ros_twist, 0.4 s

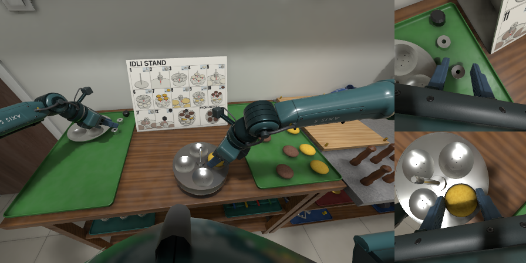R 396 -99 91, 26 32 -91, 77 -64 0, 55. L 639 303 60, 47 -40 -79, -65 -76 0, 39. Base. Camera 111 -9 480, 72 -8 -69, -11 -99 0

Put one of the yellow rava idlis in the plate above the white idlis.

right_twist: {linear: {x: 0.000, y: 0.000, z: -0.008}, angular: {x: 0.00, y: 0.00, z: 0.00}}
right_gripper: {position: 0.053}
left_twist: {linear: {x: -0.001, y: 0.000, z: -0.001}, angular: {x: 0.00, y: 0.00, z: 0.00}}
left_gripper: {position: 0.039}
cmd_vel: {linear: {x: 0.000, y: 0.000}, angular: {z: 0.000}}
